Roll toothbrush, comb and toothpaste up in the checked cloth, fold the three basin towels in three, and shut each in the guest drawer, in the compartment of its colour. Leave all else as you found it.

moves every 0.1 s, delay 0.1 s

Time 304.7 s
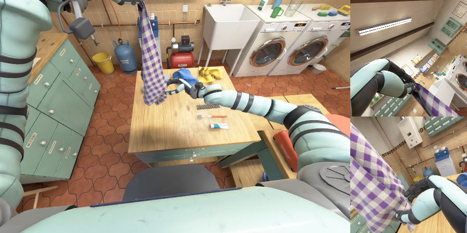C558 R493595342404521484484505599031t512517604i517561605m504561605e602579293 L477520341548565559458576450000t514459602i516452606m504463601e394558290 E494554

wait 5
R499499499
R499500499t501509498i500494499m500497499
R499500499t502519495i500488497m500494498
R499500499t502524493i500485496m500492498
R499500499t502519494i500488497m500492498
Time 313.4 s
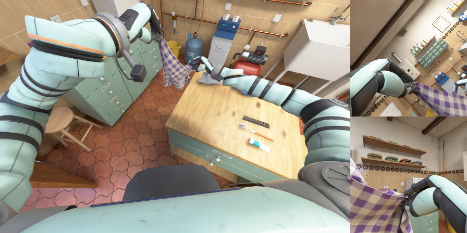C558 R520587369411543513486446583000t514538602i518547605m504544603e608570292 L487536333531571563468570437000t514459602i516452606m504463601e405561297 E494554

R506489511508497489500t502516492i500484493 L505517495497497501500
R504489510506496487500 L504518495497497501500
R504489510506496487500 L504518494497497501500
R505488509506496487500 L504518495496497502500
R505487508506495487500 L505518495497497502500
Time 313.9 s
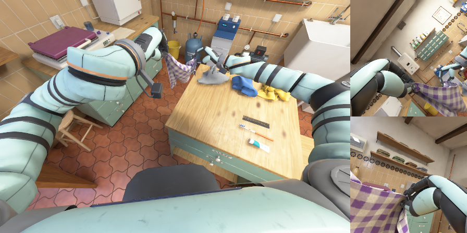C558 R526583377420557517470437572000t515538602i520547605m504543603e607557297 L491546330526575561471566431000t514459602i516452606m504463601e411566298 E494554

R506487508506495487500 L505519494497496501500
R505486508506496486500 L504520494497496501500
R503487508506496486500 L504519494497497501500
R503488508506496487500 L504518494497497501500
R503488508506496487500 L504519495497497501500
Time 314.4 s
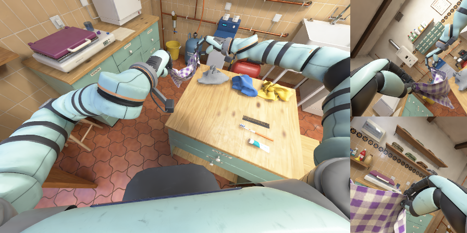C558 R531577383435574518449440561000t515538602i520547605m504543603e603542301 L493558327520579558474561426000t514459602i516452606m504463601e416573297 E494554

R504488508507496487500 L504519496497497501500e507510498
R505488508507496486500 L505519495497497501500e507510497
R505489507506496487500 L505518495497497501500e508511496
R502492503503497492500 L503510496498498501500
L500502498
